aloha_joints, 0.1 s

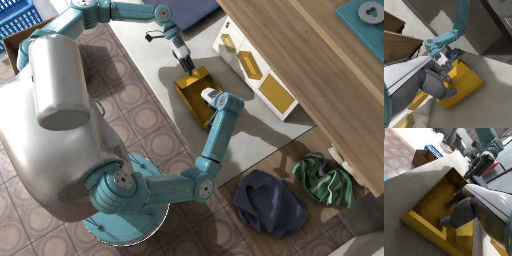R joints 48 16 -39 81 65 -81 -52, 501 -52 817, 1 0 -100, 2 100 0, 18, tips 15 24 125, 15 70 125, 7 43 74. L joints 65 40 -72 76 135 -56 -86, 503 99 867, -2 -48 -88, 2 88 -48, 9, tips 15 -28 124, 16 -61 124, 6 -44 74. Torso joints 281. Base. Camera 173 -546 2155, 16 32 -93, 83 -55 -5
[1.134, 0.699, -1.260, 1.325, 2.348, -0.985, -1.509, 0.09, 0.015, -0.028, 0.124, 0.016, -0.061, 0.124, 0.006, -0.044, 0.074, 0.842, 0.272, -0.688, 1.414, 1.130, -1.408, -0.913, 0.18, 0.015, 0.024, 0.125, 0.015, 0.070, 0.125, 0.007, 0.043, 0.074, 0.281, 0.000, 0.000, 0.000]

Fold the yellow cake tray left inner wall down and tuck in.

[1.209, 0.671, -1.371, 1.361, 2.232, -0.915, -1.396, 0.11, 0.015, -0.028, 0.124, 0.015, -0.065, 0.126, 0.006, -0.044, 0.074, 0.826, 0.273, -0.689, 1.399, 1.131, -1.395, -0.927, 0.18, 0.020, 0.024, 0.125, 0.015, 0.070, 0.125, 0.007, 0.043, 0.074, 0.280, 0.000, 0.000, 0.000]
